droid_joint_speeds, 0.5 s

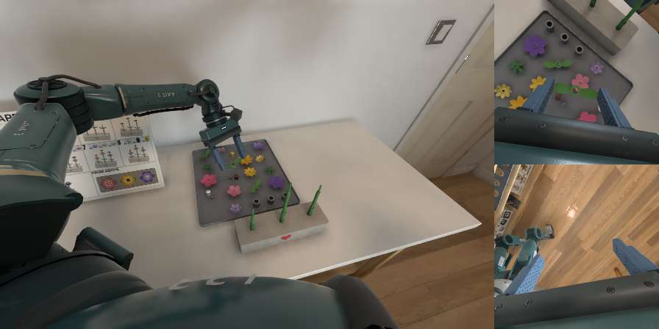R joints 121 1 82 108 59 87 70, 229 -542 1149, 0 0 -100, 0 -100 0, 110. L joints 88 56 -99 82 -60 78 -91, 475 266 951, -18 -46 -87, -93 37 0, 69. Torso joints 425. Base. Head 26 44. Camera 103 36 1357, 65 31 -70, 44 -90 0

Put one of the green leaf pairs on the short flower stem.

[0.00, 0.00, 0.00, 0.00, 0.00, 0.00, 0.00, 0.00, 0.18, -0.05, 0.03, 0.77, -0.01, 0.07, 0.21, 0.40, 0.000, 0.000, 0.000, 0.000, 0.00, 0.00]
